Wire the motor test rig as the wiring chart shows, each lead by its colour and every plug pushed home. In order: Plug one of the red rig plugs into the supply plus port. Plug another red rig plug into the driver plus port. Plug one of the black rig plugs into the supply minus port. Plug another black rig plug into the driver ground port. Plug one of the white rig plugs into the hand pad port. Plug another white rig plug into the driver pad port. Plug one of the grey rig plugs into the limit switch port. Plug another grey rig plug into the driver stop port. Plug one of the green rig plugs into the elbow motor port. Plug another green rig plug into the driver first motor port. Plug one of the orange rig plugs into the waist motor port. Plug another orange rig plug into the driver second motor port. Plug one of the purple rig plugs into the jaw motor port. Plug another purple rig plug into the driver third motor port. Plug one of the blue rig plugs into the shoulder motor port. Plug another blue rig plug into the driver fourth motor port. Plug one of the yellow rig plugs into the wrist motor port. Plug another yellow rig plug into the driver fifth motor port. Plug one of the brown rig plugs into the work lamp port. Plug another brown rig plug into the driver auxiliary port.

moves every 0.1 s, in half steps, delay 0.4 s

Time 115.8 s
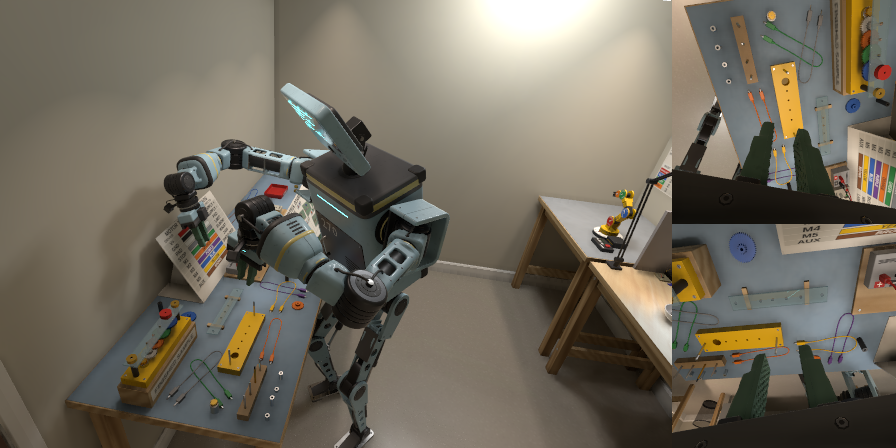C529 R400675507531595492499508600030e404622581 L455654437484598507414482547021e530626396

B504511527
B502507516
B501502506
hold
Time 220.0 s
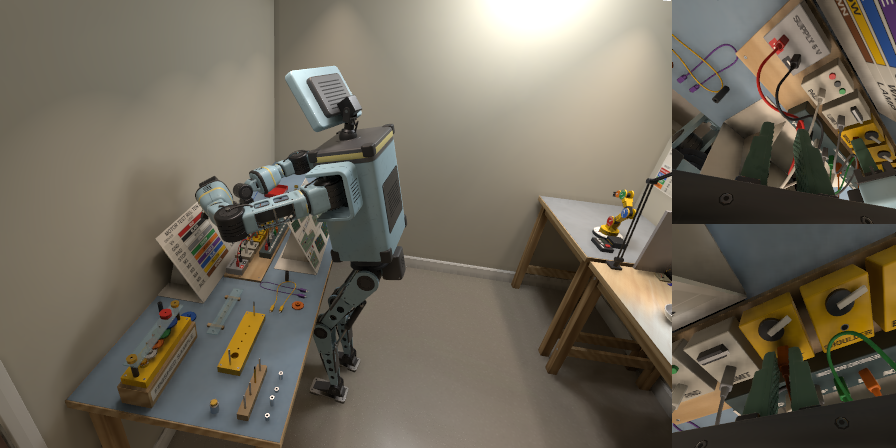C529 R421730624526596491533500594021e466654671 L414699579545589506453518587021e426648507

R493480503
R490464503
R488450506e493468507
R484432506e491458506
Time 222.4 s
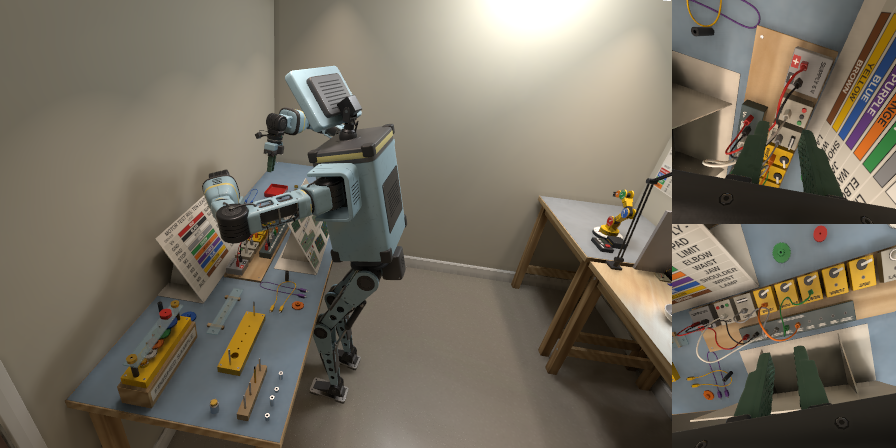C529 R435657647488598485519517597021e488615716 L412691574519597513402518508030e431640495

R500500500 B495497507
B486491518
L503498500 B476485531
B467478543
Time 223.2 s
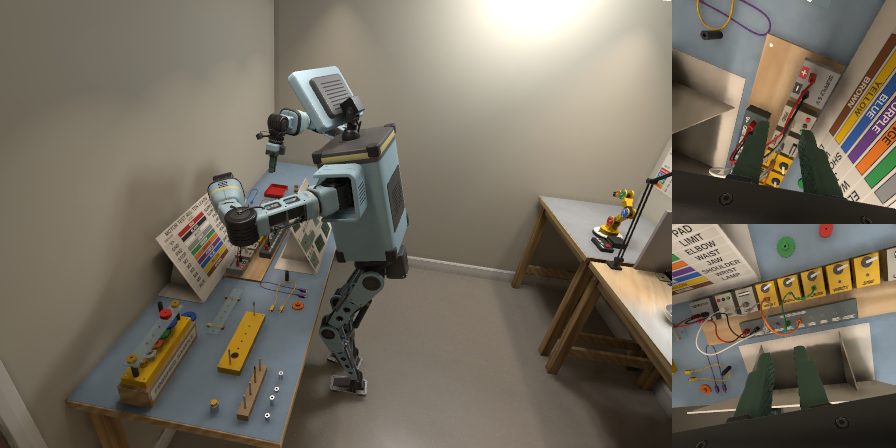C529 R440657642490598484513517598021e488615714 L422692567518597514402518500030e450640489

B447462573
B447462572
B449464568
B454468562
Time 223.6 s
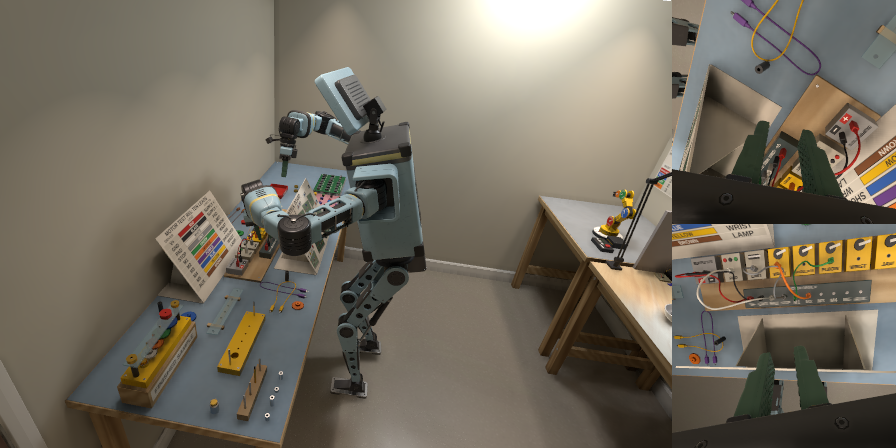C529 R456657631493598483494517598021e490615711 L453691554515597517403518482030e497640482

B460472554
B468477544
B476484533
B485491520
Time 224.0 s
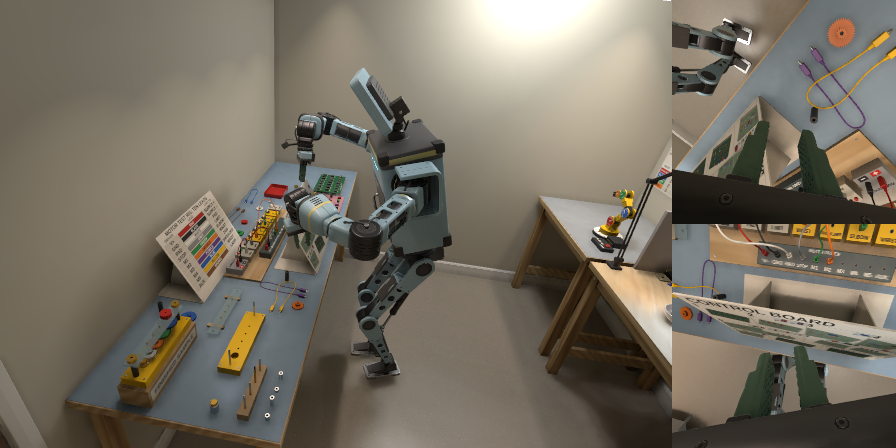C529 R477657624496598481473517595021e493615708 L490691547510597520409517462030e546640486

hold
hold
hold
hold
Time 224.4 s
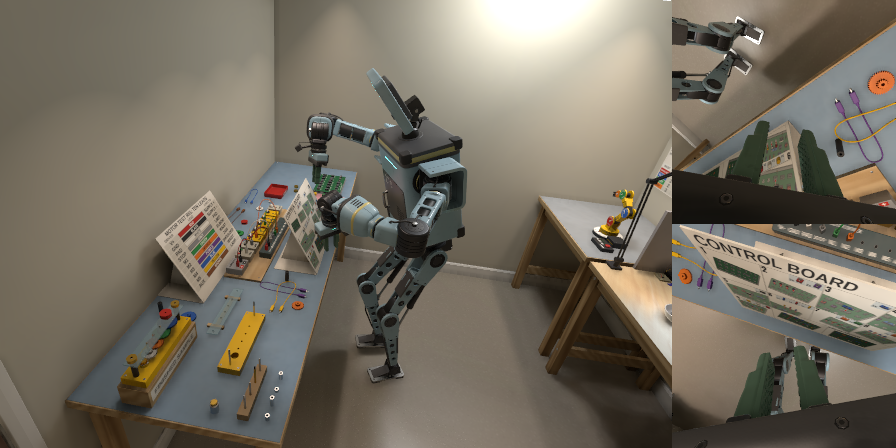C529 R489657621499598481462517591021e494615706 L511691547508597521414517451030e570640491

hold
hold
hold
hold
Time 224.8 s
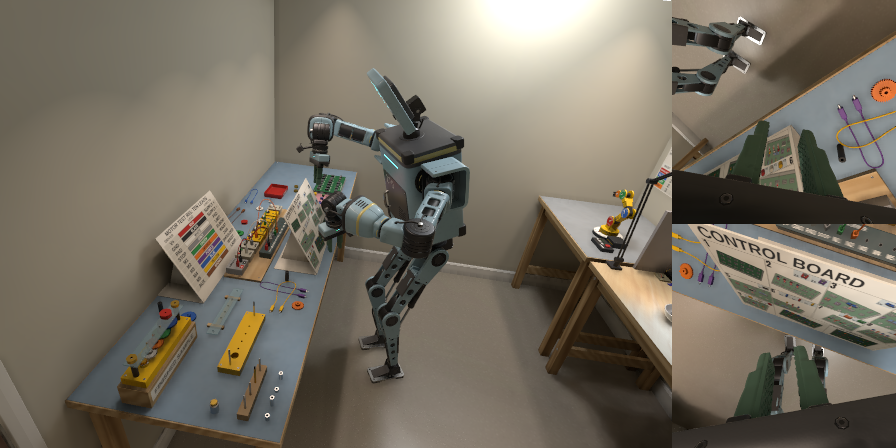C529 R488657620499598481462517591021e494615706 L511691546508597521415518451030e570640491

L490510500497492500500
L480524501496484499500
L464542499491472499500
L448556498487462501500
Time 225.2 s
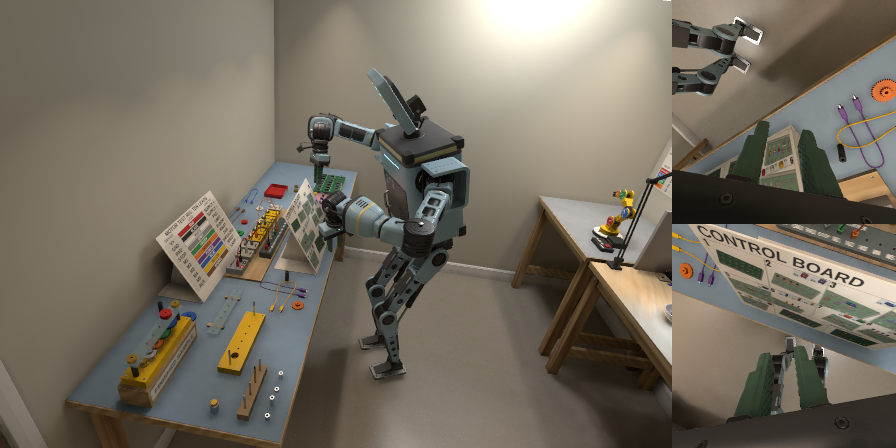C529 R489657620499598481462517591021e494615706 L511691546508597521415518451030e571640491

L435570498484452501500
L430580499483446500500
L430584499483446500500
L432584499484448501500
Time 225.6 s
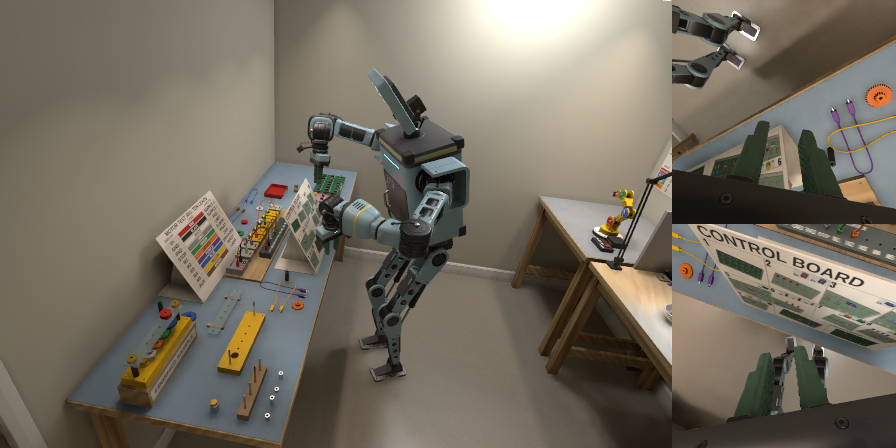C529 R489657620499598481462517591021e494615706 L505698546506598517424515437030e565643494

L444580500486458502500e455528547
L458570500489470502500
L474552499493482503500
L487538501
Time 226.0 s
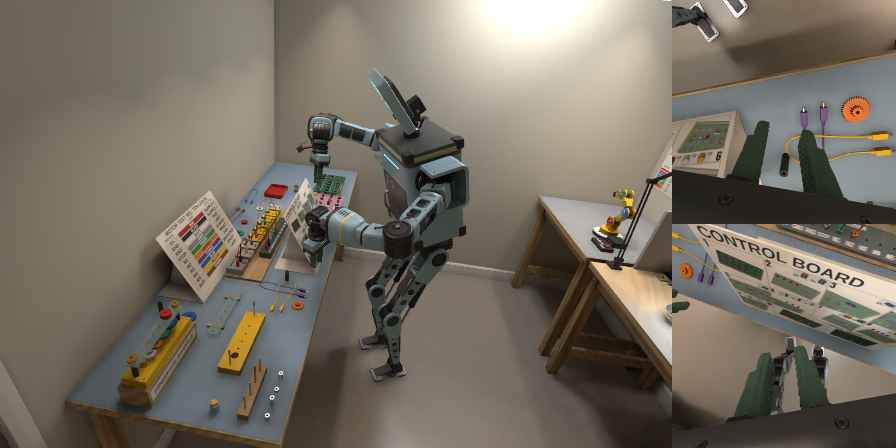C529 R489657620499598481462517591021e494615706 L491715546502600506453506412030e554651504

L493518500
L498506499500500500500
L500500500
hold
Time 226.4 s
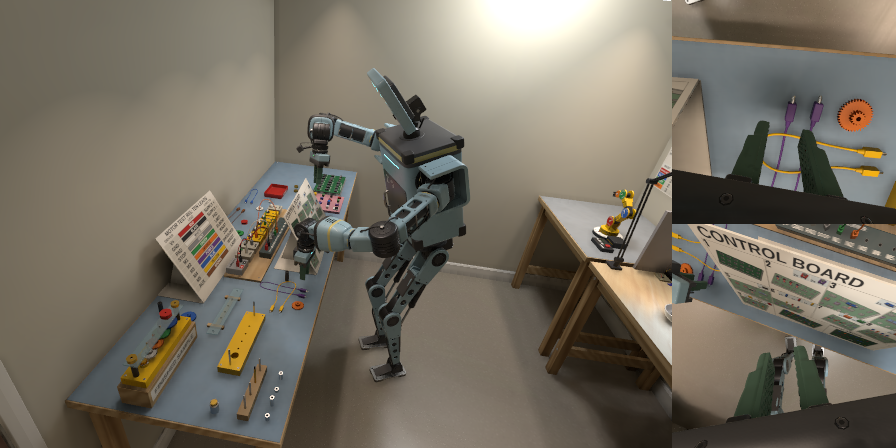C529 R489657620499598481462517591021e494615706 L483729546500600500471500404030e549656511

hold
hold
hold
L499500502
hold
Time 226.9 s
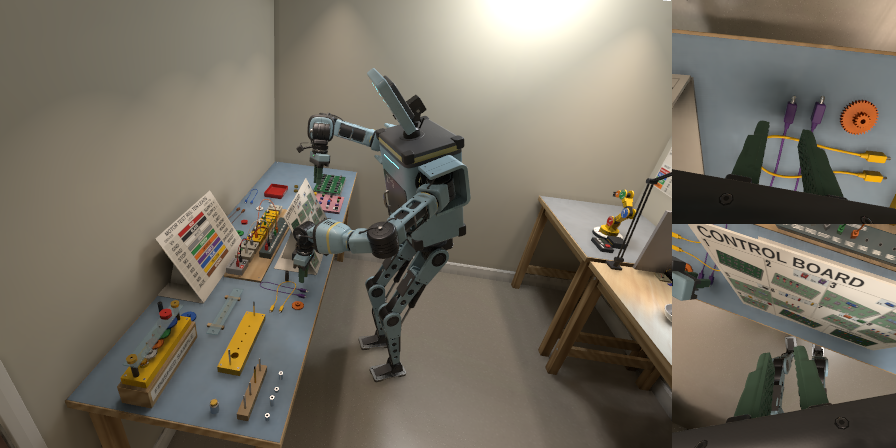C529 R489657620499598481462517591021e494615706 L482730546500600500471500404030e549656511

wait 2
L505510496500500500496
L511524491500498500500
L516538487500496500500
L518546485
L514544488500498500500
L507536493
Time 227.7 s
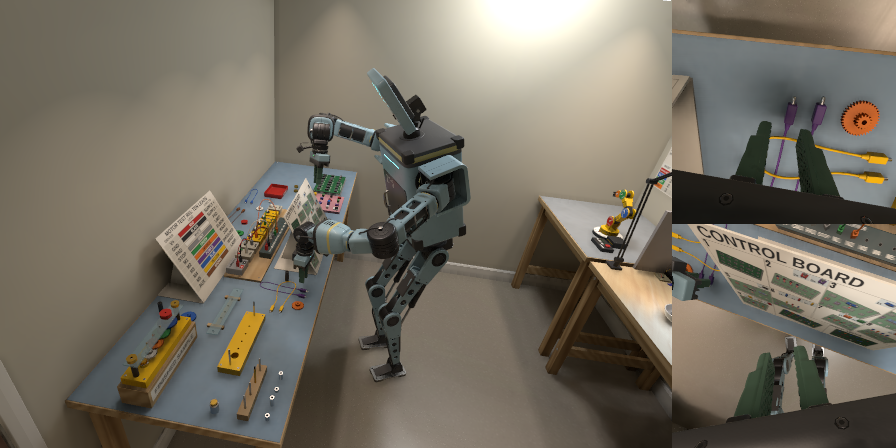C529 R489657620499598481462517591021e494615706 L484732545500600500472500404026e549657511

L502526497
L501516498
L500506500
hold
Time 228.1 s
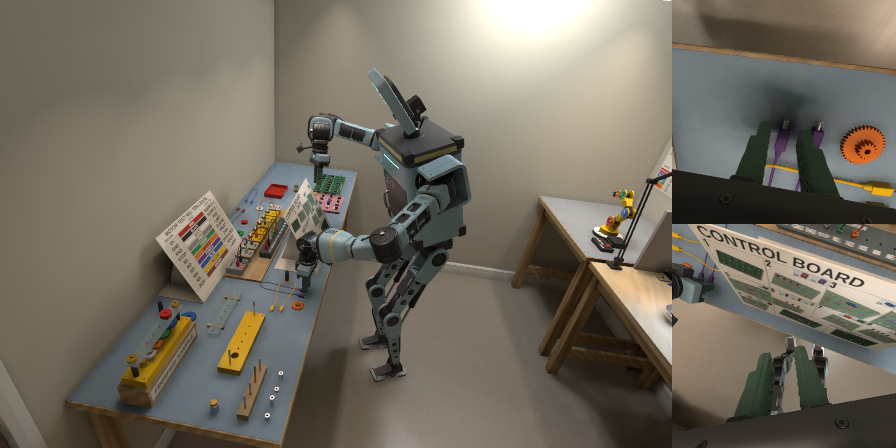C529 R489657620499598481462517591021e494615706 L486741543500600500474500404026e552661511

hold
L500500500500500500474
hold
hold
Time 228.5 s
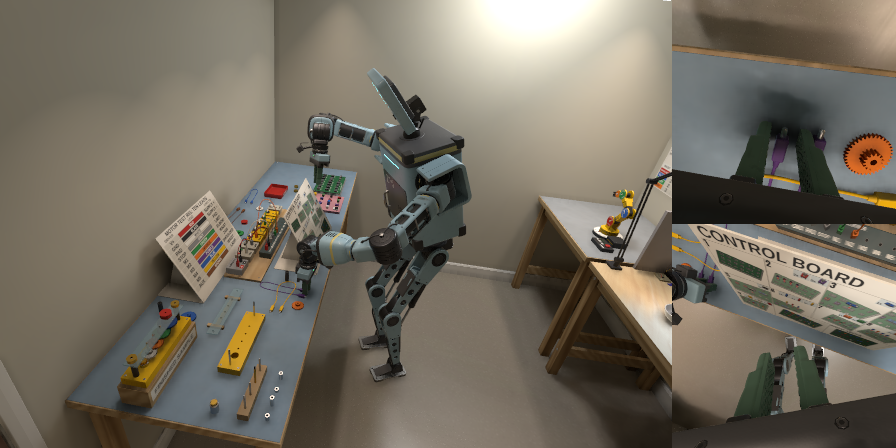C529 R489657620499598481462517591021e494615706 L486743543500600500473500404026e552662511

hold
R500498500500500500509 L506500499
L511498498
R500496500499500502500 L522496493
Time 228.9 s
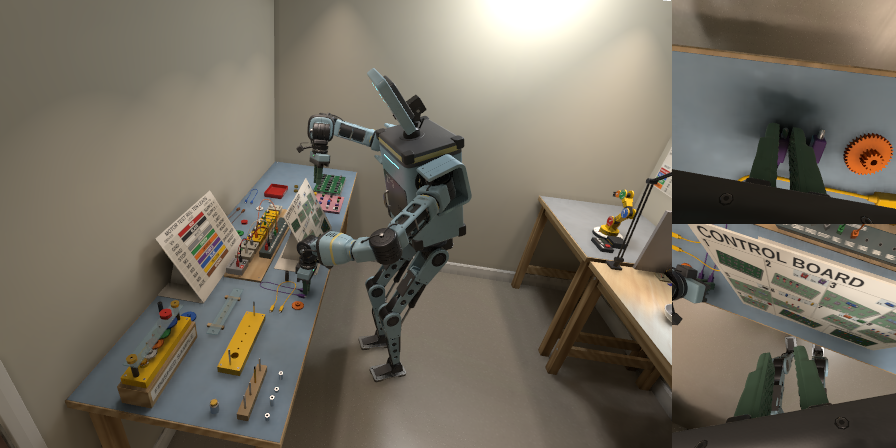C529 R489657620499598481462517591021e494615706 L486743543500600500473500404011e552662511

R500492500498500503500 L534494490
R498490499497500505500 L545492488e531486466
R498490499495500504500 L552490485
R498488499495500504500 L558488484
R498484499495500507500 L560482484
